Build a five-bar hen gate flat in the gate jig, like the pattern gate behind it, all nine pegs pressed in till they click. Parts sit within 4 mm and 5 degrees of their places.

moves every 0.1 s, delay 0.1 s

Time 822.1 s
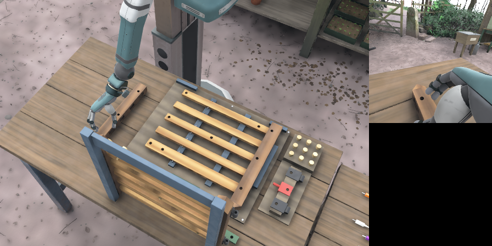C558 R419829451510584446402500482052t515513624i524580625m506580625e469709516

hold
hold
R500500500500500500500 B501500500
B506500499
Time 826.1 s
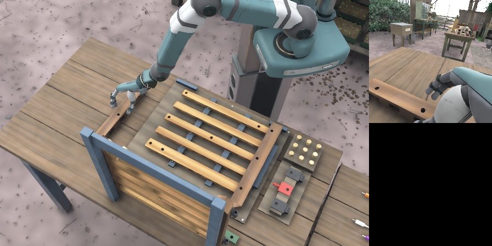C558 R435829474472584453414500551052t515513624i524580625m506580625e516709490

R500500499
hold
hold
R499509503500501500500 B500500500
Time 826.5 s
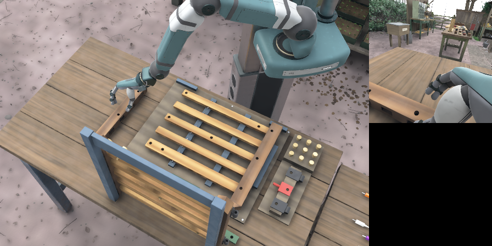C558 R434829476471584454415500553052t515513624i524580625m506580625e516709491

R498518507
R498523507500501500500
R499522505
R500518502
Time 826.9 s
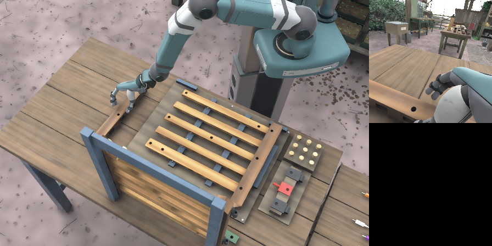C558 R433836478471584454416500554052t515513624i524580625m506580625e514714492

R500512501
R500506501
hold
hold
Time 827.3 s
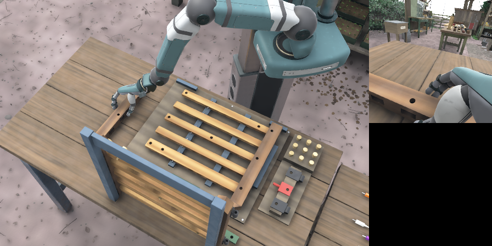C558 R433841479470584454416500554052t515513624i524580625m506580625e512720492

Rt500507500i500494500m500495500
Rt500513500i500488500m500488500
Ri500488500
Rt500503500i499498500m500499500
Rt501518495i499493498m500494497
